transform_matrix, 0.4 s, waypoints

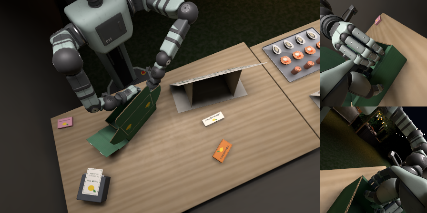R 375 -89 868, -4 29 -96, -15 95 29, 15, tips 13 25 104, 18 55 105, 4 52 106, -11 54 102. L 428 -59 835, 4 -3 -100, -8 100 -4, 16, tips 13 -25 104, 18 -54 106, 4 -54 105, -11 -54 102. Base. Camera 818 -199 1732, -32 18 -93, 63 78 -6
right matrix: -0.988 -0.148 -0.039 0.375 -0.153 0.946 0.287 -0.089 -0.005 0.290 -0.957 0.868; gripper: 0.015; thumb: 0.013 0.025 0.104; index: 0.018 0.055 0.105; middle: 0.004 0.052 0.106; ring: -0.011 0.054 0.102
left matrix: -0.996 -0.079 0.039 0.428 -0.080 0.996 -0.034 -0.059 -0.036 -0.037 -0.999 0.835; gripper: 0.016; thumb: 0.013 -0.025 0.104; index: 0.018 -0.054 0.106; middle: 0.004 -0.054 0.105; ring: -0.011 -0.054 0.102
base: 0.000 0.000 0.000

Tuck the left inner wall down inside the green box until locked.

right matrix: -0.988 -0.148 -0.049 0.376 -0.156 0.953 0.260 -0.092 0.008 0.264 -0.964 0.871; gripper: 0.014; index: 0.017 0.037 0.099; middle: 0.002 0.068 0.109; ring: -0.011 0.054 0.103
left matrix: -0.996 -0.079 0.037 0.429 -0.080 0.996 -0.033 -0.059 -0.035 -0.036 -0.999 0.834; index: 0.018 -0.055 0.106; middle: 0.003 -0.054 0.105
base: 0.000 0.000 0.001
